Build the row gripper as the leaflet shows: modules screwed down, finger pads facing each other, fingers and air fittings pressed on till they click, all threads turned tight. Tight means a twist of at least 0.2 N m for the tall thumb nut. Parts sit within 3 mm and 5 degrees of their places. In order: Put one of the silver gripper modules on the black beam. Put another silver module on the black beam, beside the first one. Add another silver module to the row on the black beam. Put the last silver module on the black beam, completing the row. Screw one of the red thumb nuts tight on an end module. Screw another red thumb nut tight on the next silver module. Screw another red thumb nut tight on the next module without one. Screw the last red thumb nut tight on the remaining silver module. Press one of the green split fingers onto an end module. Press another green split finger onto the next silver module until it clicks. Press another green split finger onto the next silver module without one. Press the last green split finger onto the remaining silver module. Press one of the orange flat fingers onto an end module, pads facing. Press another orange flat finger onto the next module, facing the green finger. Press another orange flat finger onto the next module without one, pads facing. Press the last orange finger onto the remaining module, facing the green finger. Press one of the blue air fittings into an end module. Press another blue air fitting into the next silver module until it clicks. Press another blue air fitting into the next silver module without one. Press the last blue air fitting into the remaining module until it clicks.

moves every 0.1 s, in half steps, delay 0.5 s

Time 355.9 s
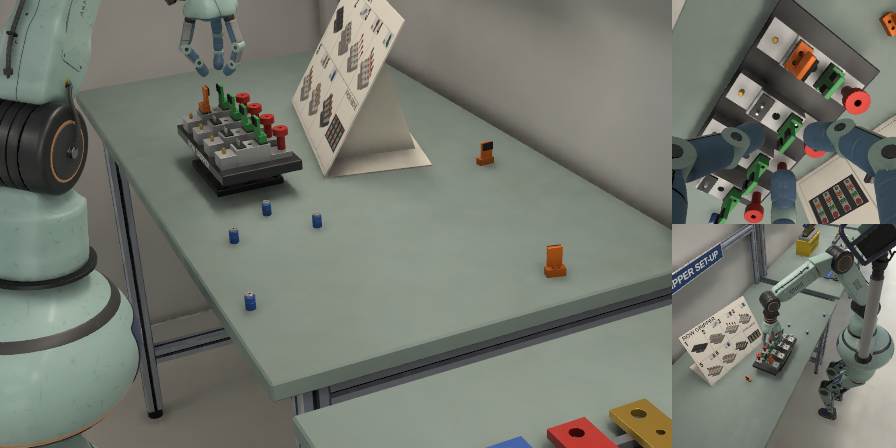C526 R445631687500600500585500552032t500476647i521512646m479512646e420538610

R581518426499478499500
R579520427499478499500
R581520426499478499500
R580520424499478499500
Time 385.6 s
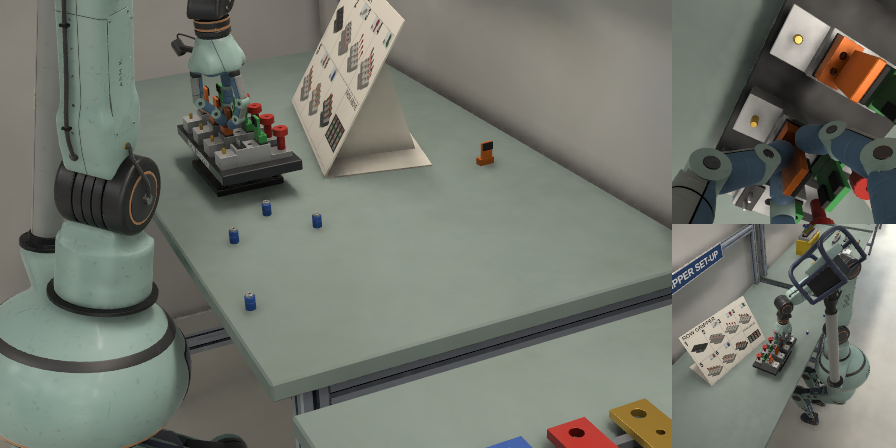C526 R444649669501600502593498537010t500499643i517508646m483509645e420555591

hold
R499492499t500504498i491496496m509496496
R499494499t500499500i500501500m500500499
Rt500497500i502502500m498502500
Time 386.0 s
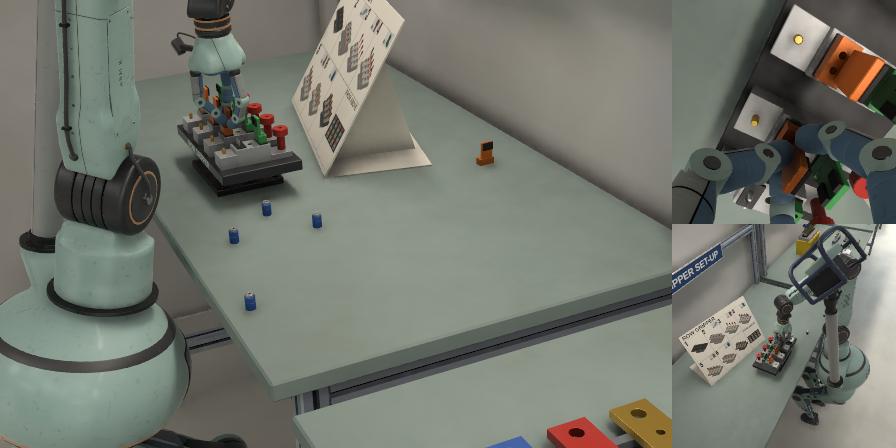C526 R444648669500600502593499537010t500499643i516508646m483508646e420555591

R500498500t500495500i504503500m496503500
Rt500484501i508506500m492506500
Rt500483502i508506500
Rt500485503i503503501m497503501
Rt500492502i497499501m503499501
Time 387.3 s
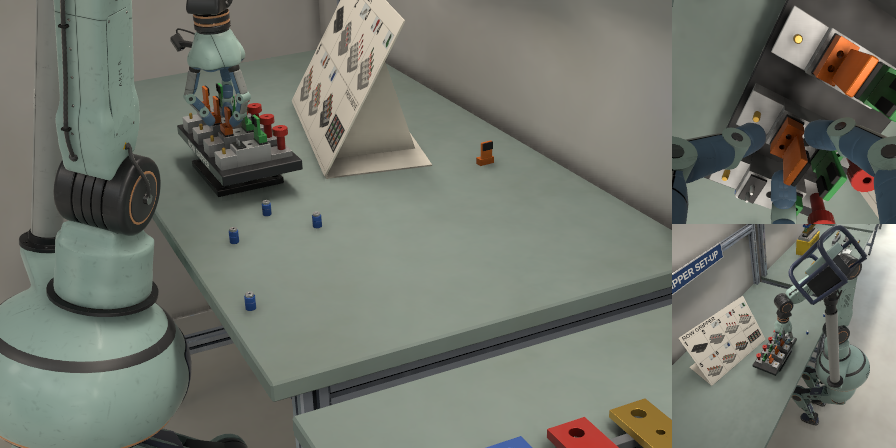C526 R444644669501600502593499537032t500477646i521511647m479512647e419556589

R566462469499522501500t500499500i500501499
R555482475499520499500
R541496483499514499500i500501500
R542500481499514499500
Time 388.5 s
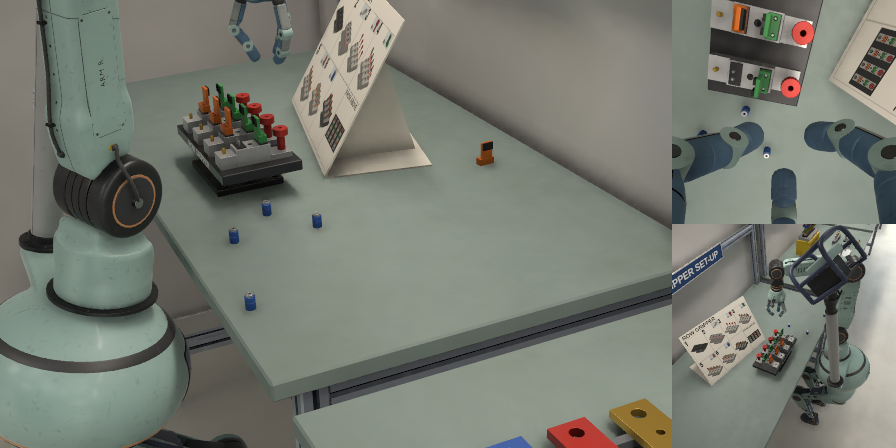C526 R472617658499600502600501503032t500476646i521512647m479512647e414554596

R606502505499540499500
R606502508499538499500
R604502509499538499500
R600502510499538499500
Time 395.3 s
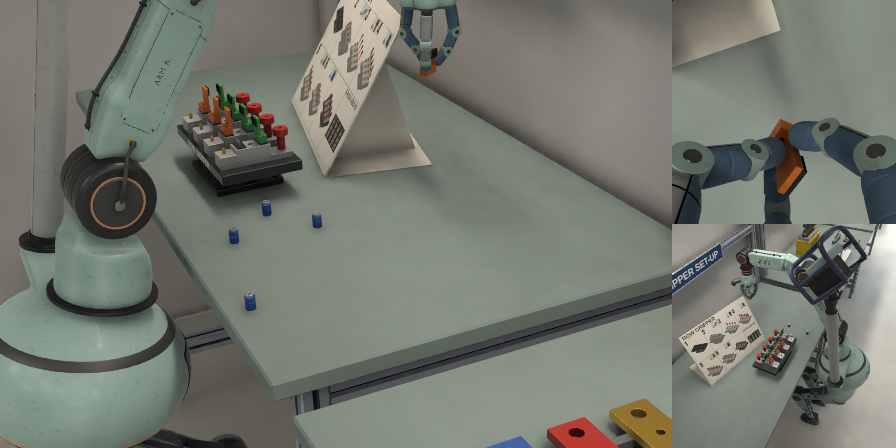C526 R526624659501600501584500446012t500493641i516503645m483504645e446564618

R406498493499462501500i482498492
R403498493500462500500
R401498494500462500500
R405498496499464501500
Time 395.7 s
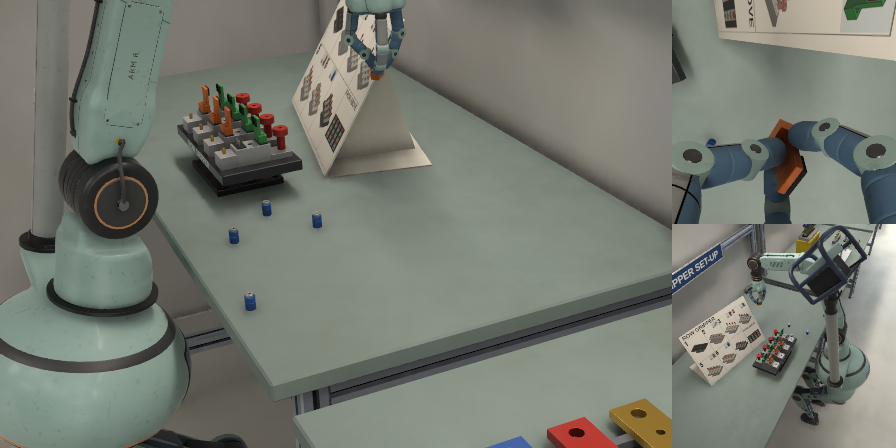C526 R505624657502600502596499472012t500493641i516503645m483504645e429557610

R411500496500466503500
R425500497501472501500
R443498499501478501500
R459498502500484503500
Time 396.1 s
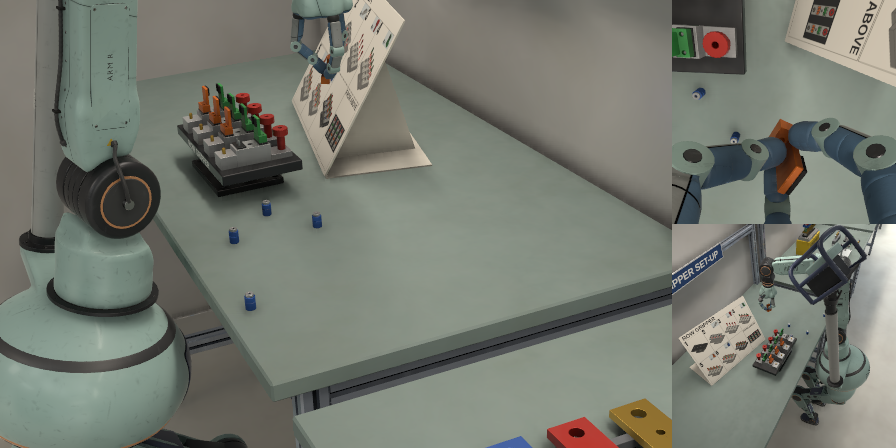C526 R484624655502600502600498501012t500493641i516503645m483504645e414554598

R467504502499488501500
R457520500500486500500
R446540500500482500500
R455564500500484500500
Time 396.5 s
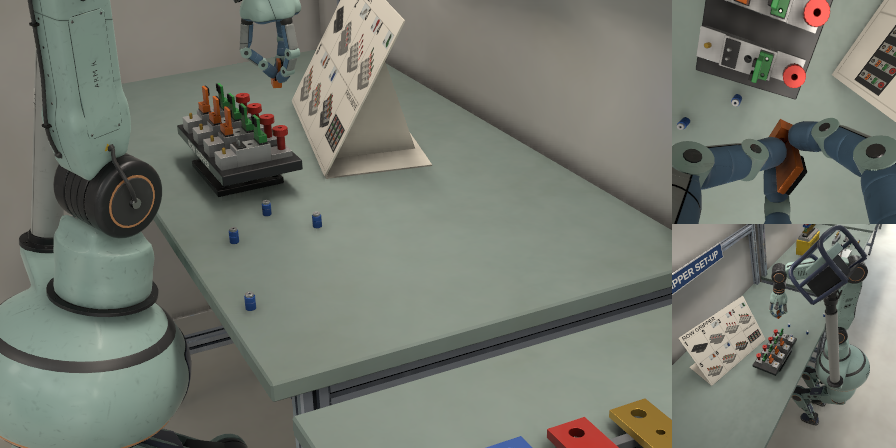C526 R466624654503600502597497524012t500493641i516503645m483504645e408555587

R473578503501490501500
R487568501501494501500
R494550500i482499492
R499524499
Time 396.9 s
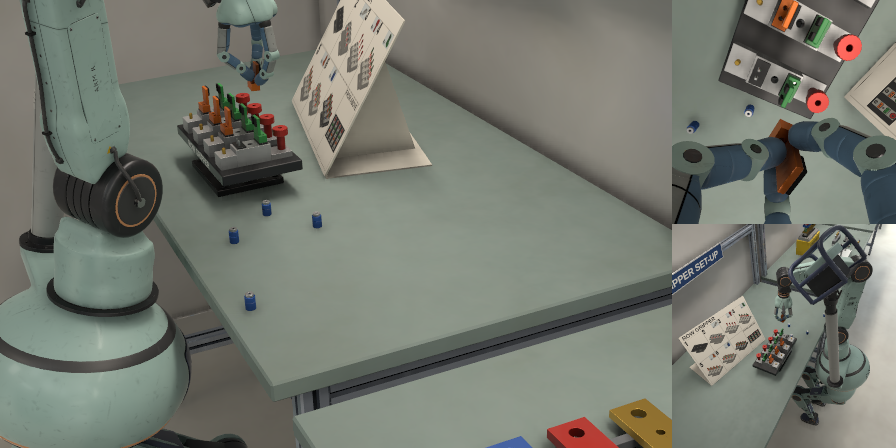C526 R457627655502600502594497535012t500493641i516503645m483504645e408556581

R500506500
hold
Ri483498492
R500500500
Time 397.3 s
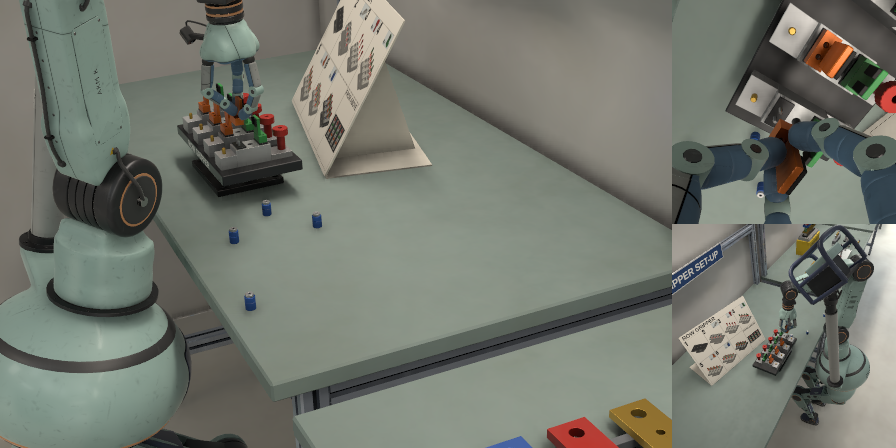C526 R452642655502600502591497542012t500493641i516503645m483504645e409556581

R500504500501500499500
R500508500503498497500
R499510499504498496500
R499512499503498495500
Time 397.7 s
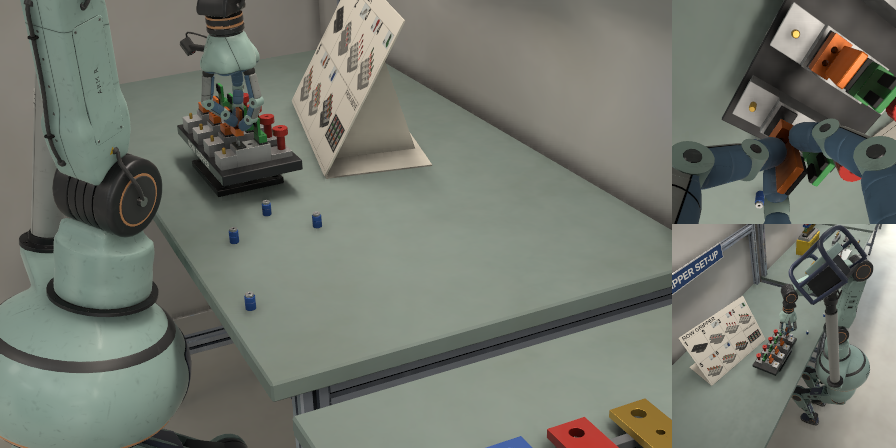C526 R452644655502600502591497542012t500493641i516504645m483503645e409556581

R500512500
R500510500501500499500
R500510500i483497492
R500510500
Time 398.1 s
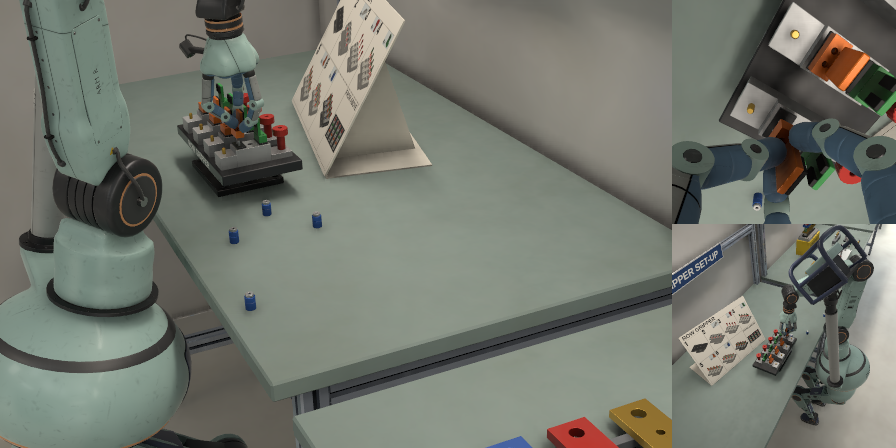C526 R452645655504600505590495543012t500493641i516504645m483503645e409556580

R500506500
R500502500
hold
hold
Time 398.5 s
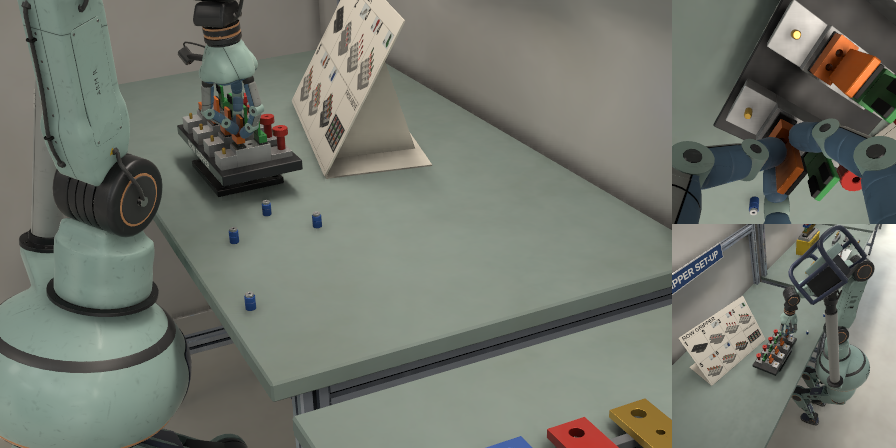C526 R452648655505600506590493543012t500493641i516504645m483503645e409557580

R500504500t500502499i481496490m519497491
R500510500m520497491
R500514500i480496490
R499516499
Ri481495490m519496491
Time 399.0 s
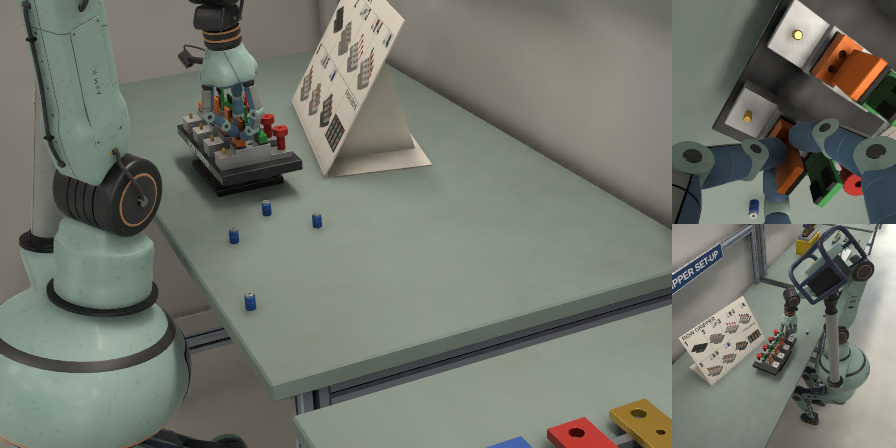C526 R452648655505600506590493543012t500493641i516503645m483503645e409556580

R497516500
hold
hold
R497518500
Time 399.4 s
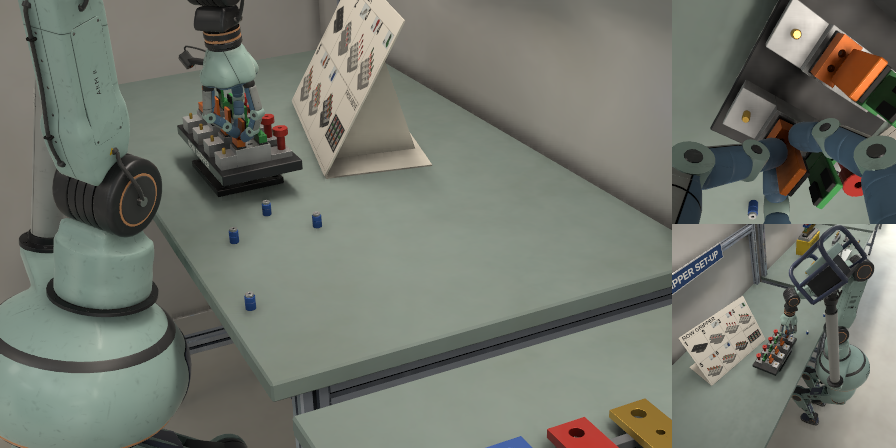C526 R452649655506600506590492543011t500494641i516503645m483503644e409556580

hold
hold
R500502500m519496492
R499504499
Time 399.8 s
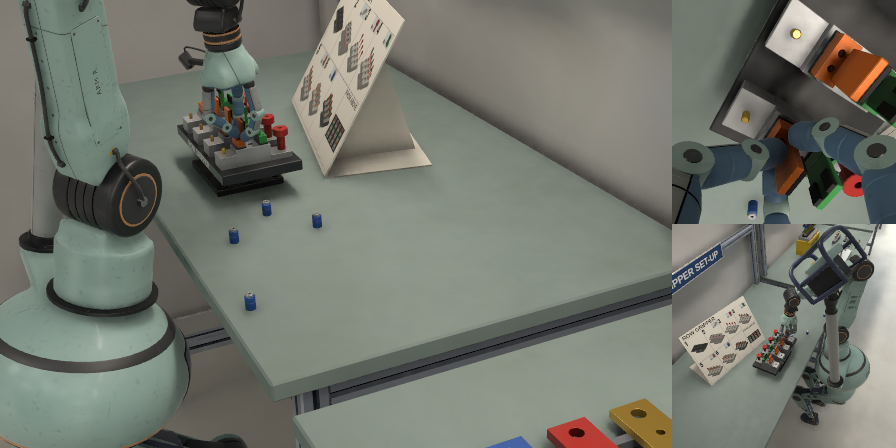C526 R452649655506600506590492543011t500493641i516503645m483503644e409556580

R497500500
R497496500
R499494499
R499492499
hold
Rm519495490
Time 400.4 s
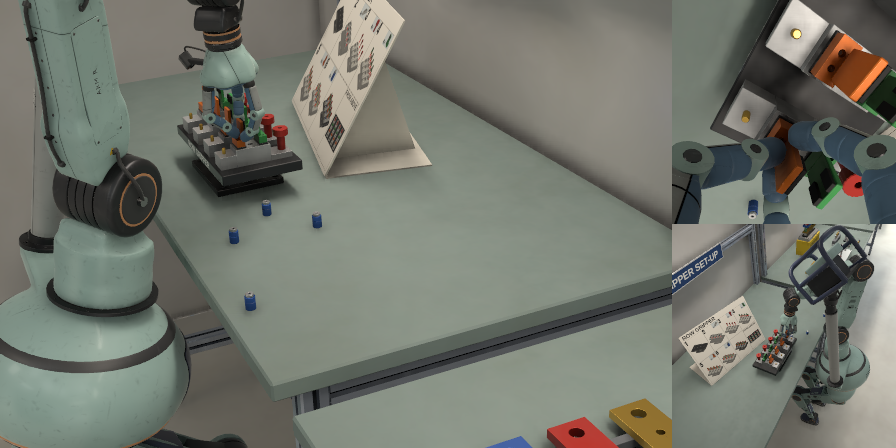C526 R452649655506600506590492543011t500493641i516503645m483503645e409557580

hold
hold
R500496500t500501500i490497496m510497496
Rt500501500i499500500m501500500
Rt500498500i502501500m498501500
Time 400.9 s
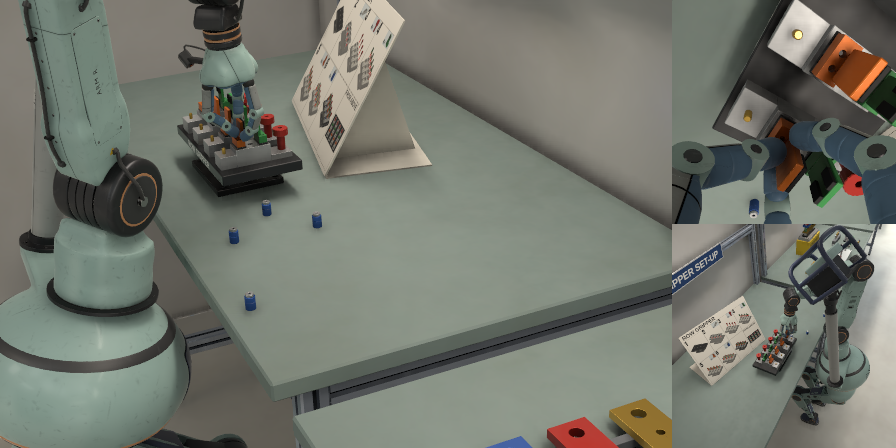C526 R452648655505600505590493543011t500493641i516503645m483503645e409557580

R500498500t500496500i504502500m496503500
Rt500495500i503503499
hold
Rt500493502i501504500m499503500
Rt500492504i500504501m500504501
R500498500t500491504i500504501m500505501
R500484500t500494503i500503501
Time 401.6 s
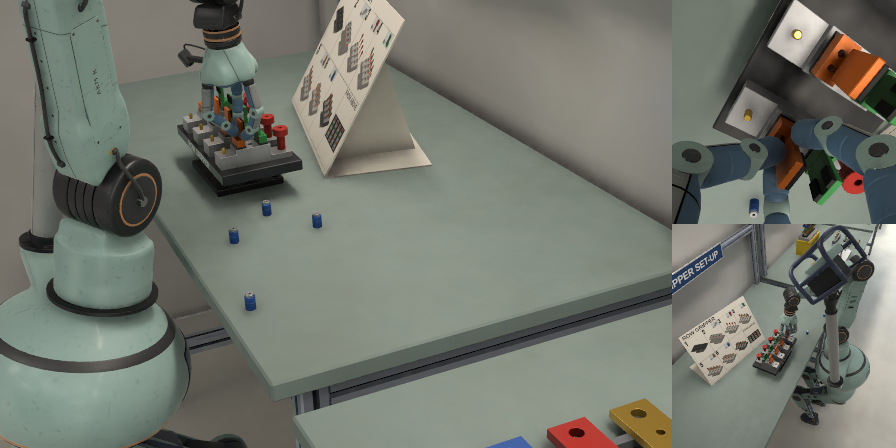C526 R452648655505600506590493543017t500490641i519504646m481505646e409557580

R501466499500496500500t500496501
R512456492497484500500t500498501
R525456489497472500500i500501500m500501500
R539472484494458500500t500504499i494498498m506498498
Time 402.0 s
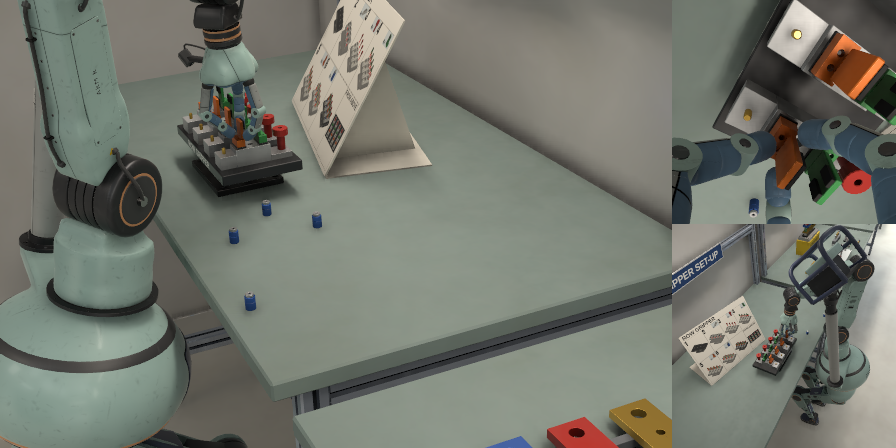C526 R452648655505600506590493543026t500482644i520509646m480508646e409557580

R550488477494444500500t500502500i498499500m503499500
R555500475494438500500t500505498i493496497m507496497
R558506472493434498500t500499501i501501501m499501501
R558510472493434498500t500505499i494497498m506497498
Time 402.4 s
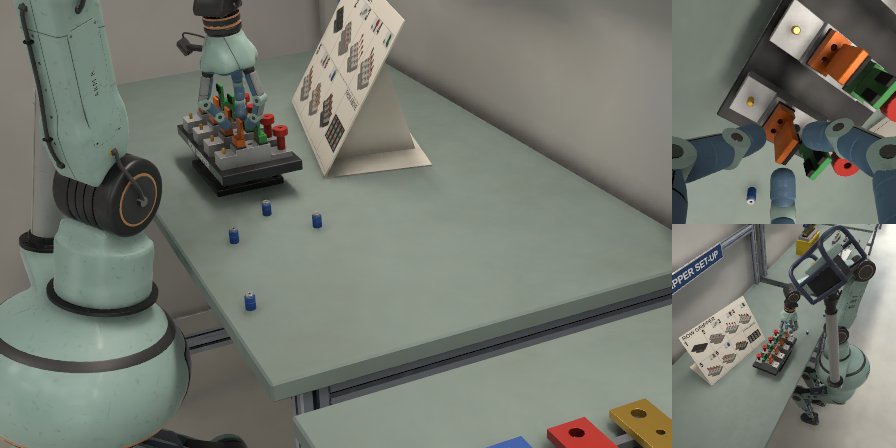C526 R453640654505600505586493550030t500477646i520511646m480511646e406557579

R560510474494432500500t500498501i503502502m497502502
R558512475494432500500i502501501m498501501
R557514474496434498500t500497501
R557522474496434498500
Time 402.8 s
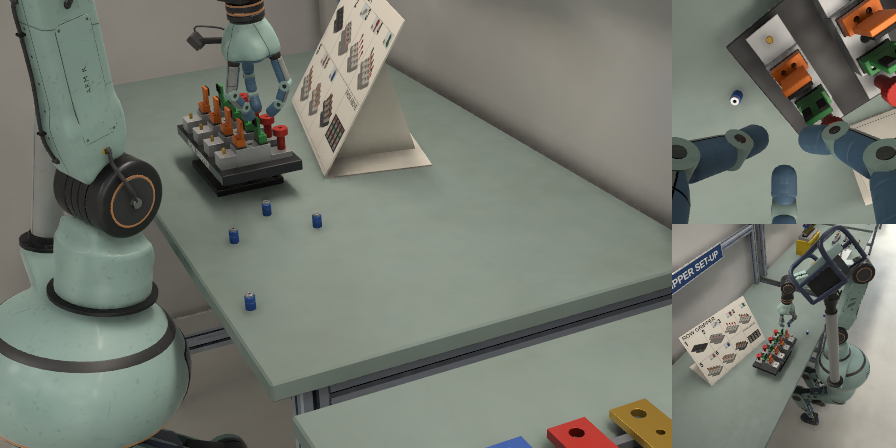C526 R464638649503600504558495581021t500481645i516509645m485509645e404555587

R557532474496436501500
R547548477496446501500
R536560484497458500500
R519554491499476499500
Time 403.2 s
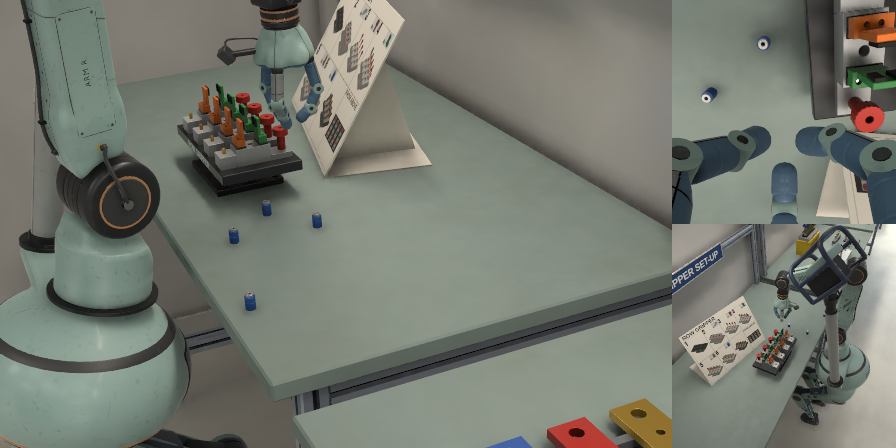C526 R477640643501600501512499599023t500480646i517510646m483510646e408554596

R506540498
R500522500499498499500
hold
hold
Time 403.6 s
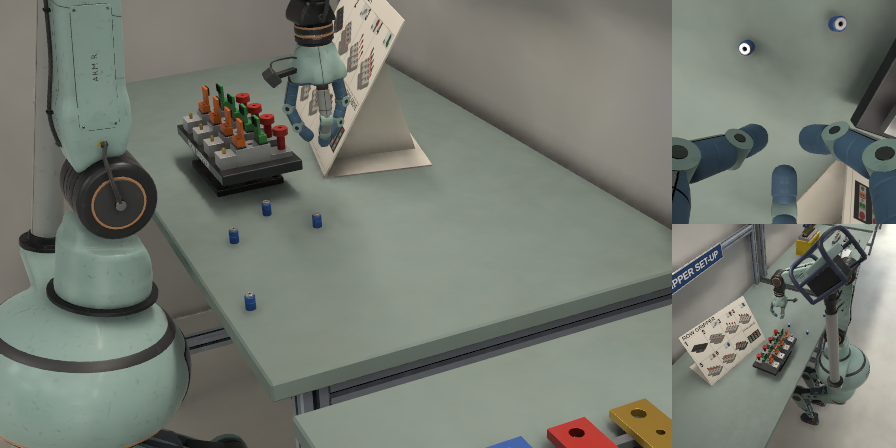C526 R488649638500600500469500595025t500479647i517510646m483510646e417555603

hold
B496502500
B485506500
B470511500
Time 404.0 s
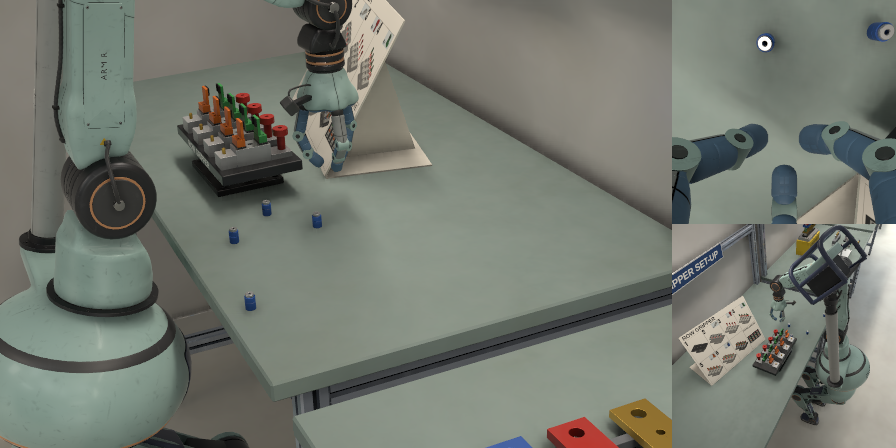C526 R489656637500600499462501592025t500479647i517510646m483510646e419555605

B458516500
B453518499
B457517499
B466514500
B481508500
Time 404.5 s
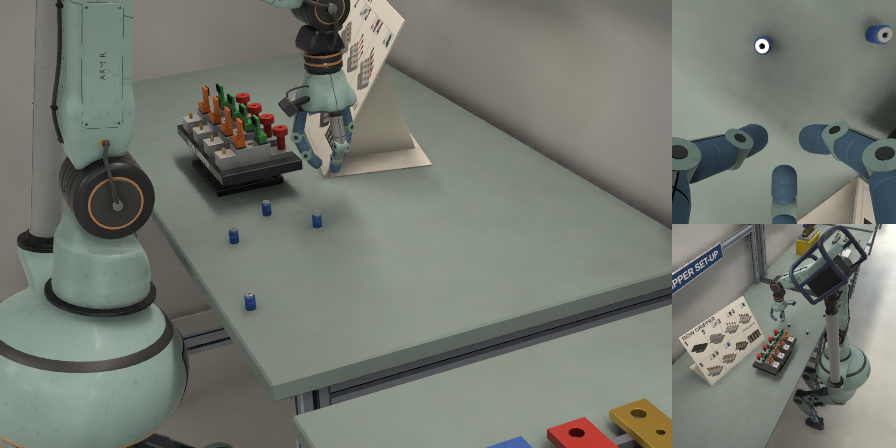C526 R486656637500600499462501592025t500479647i517510646m483510646e413555605

hold
hold
hold
hold
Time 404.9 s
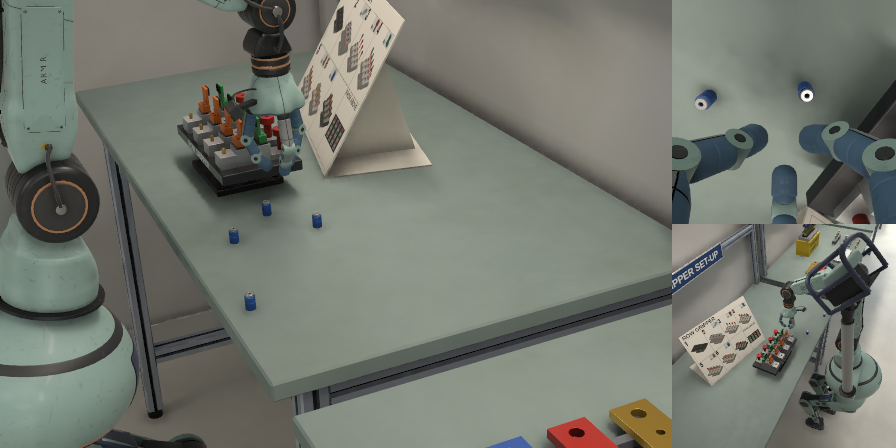C526 R464656636500600499462501593025t500479647i517510646m483510646e393555604

hold
hold
hold
R500486500
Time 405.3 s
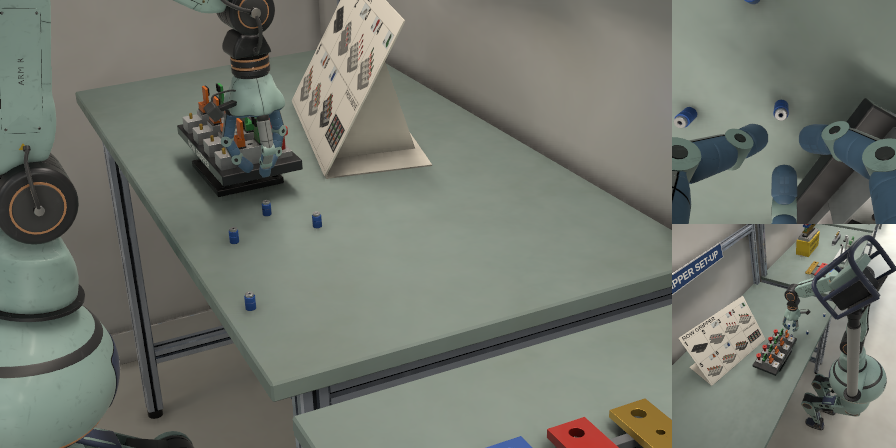C526 R462656636500600499462501593025t500479647i517510646m483510646e392555604

R500472500
R500474500
R500488500
R501508501501500501500
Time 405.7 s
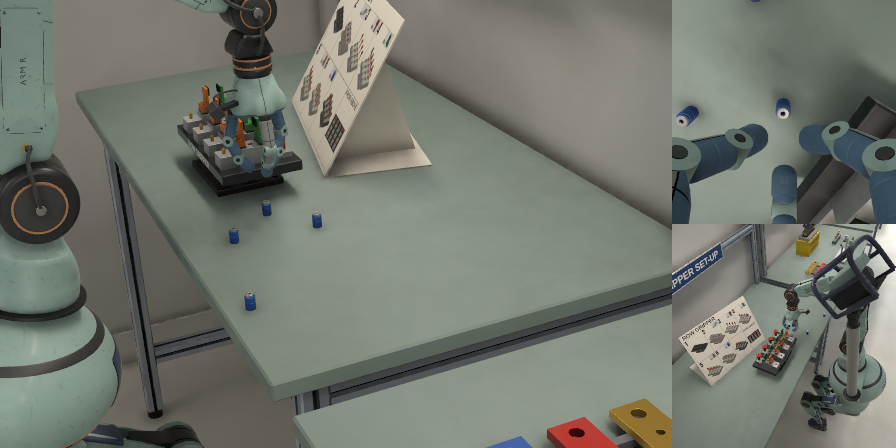C526 R462656636500600499462501593025t500479647i517510646m483510646e392555604

R501528501
R501548499
R500560500
R500552500
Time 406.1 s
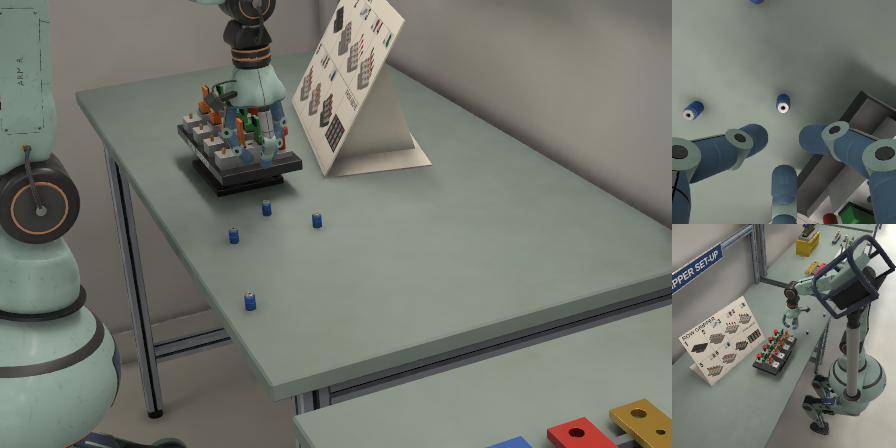C526 R462651636500600499462501593025t500479647i517510646m483510646e390555603

R500538500501500499500
R500520500
hold
hold
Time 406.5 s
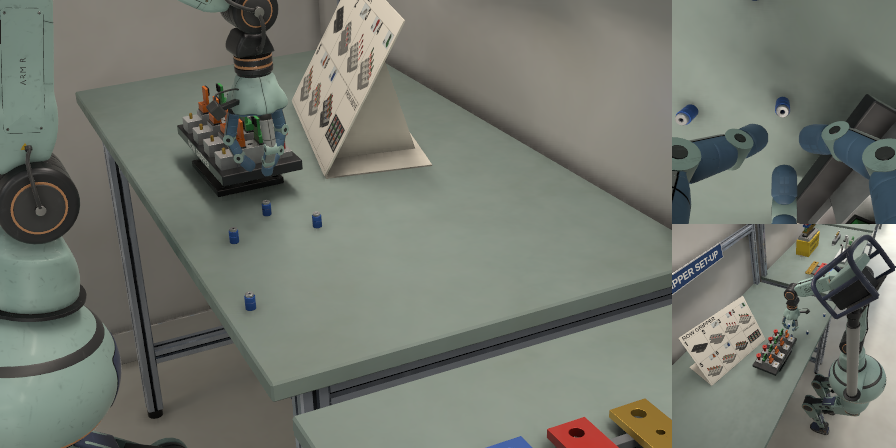C526 R462659636499600499462500593025t500479647i517510646m483510646e394555605

R500518497
R500536497t500505500i496498500m504498500
R501538499
R500532500t500505500i496498500m504498500
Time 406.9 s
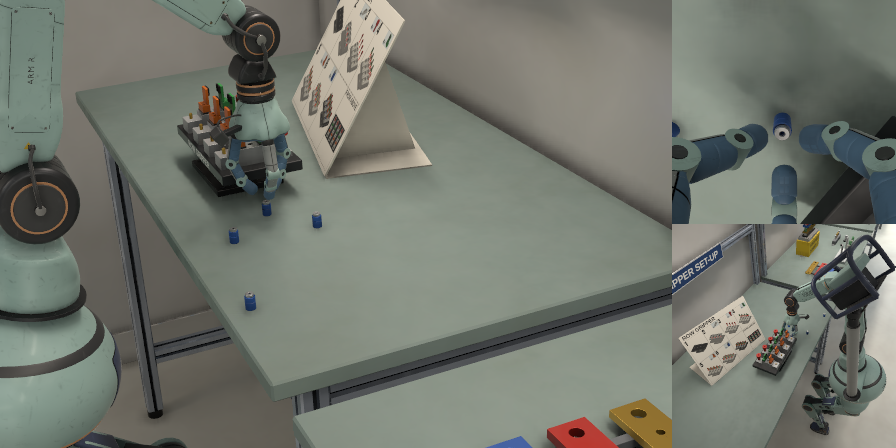C526 R462666636500600500462500593025t500479647i517510646m483510646e396556606

R500520500t500502499i498498499m502498499
Rt500506497i493496496m507495496
Rt500503499i497498499m503498499
Rt500507497i492495496m508496496
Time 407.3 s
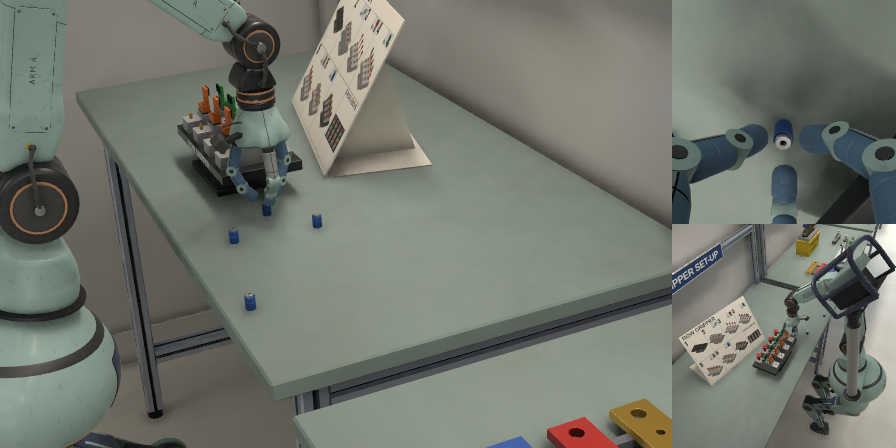C526 R462671636500600500462500593022t500481647i516510646m484510646e400556608

Rt500510495i487492493m513493493
Rt500511495i486492492m514492492
hold
Rm512494493
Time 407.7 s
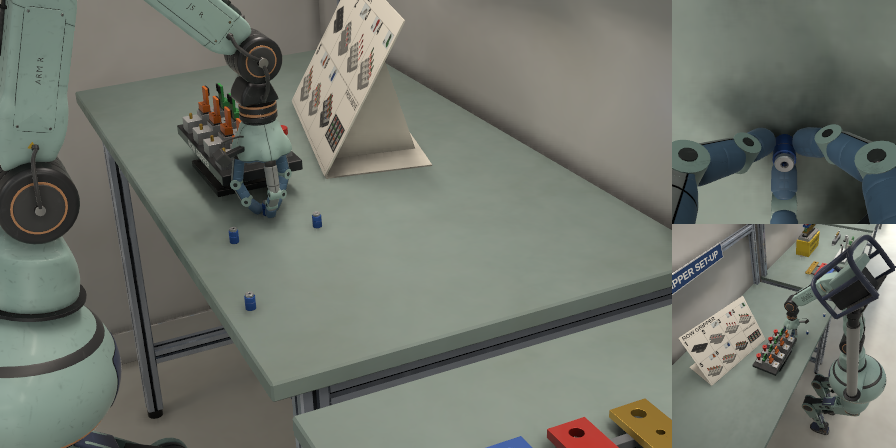C526 R462674636500600500462500593012t500486645i512507645m488507645e401557608

Ri486492492
hold
R500496500
R500480500
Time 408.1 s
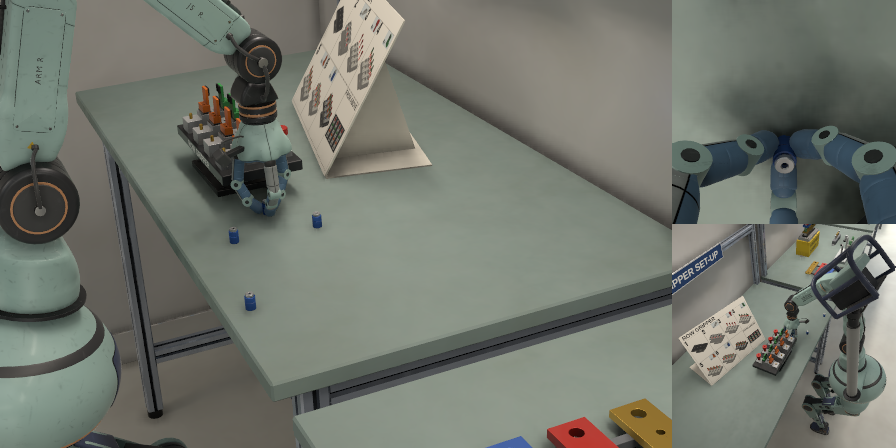C526 R462674636500600500462500593009t500487645i511506645m490506645e401557608

R500460500
R500434500
R500414500
R499402501
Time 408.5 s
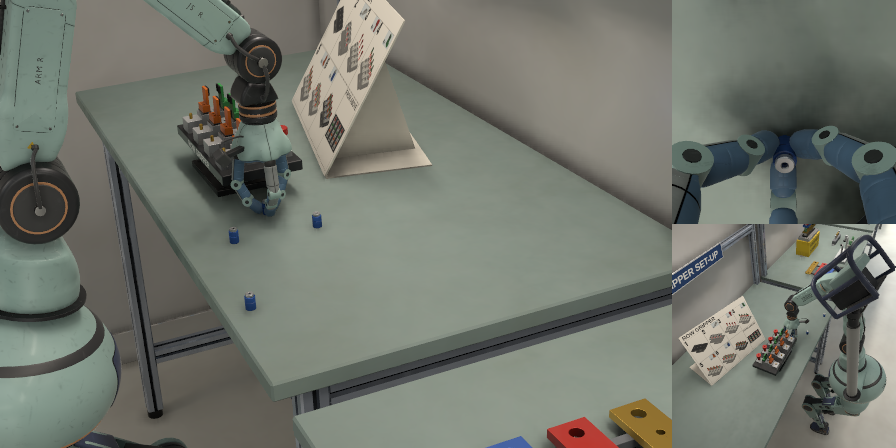C526 R462674636500600500462500593009t500488645i511507645m490505645e401557608

R497398508499498501500
R486406526499494501500
R473418545499488501500
R461444567499482501500
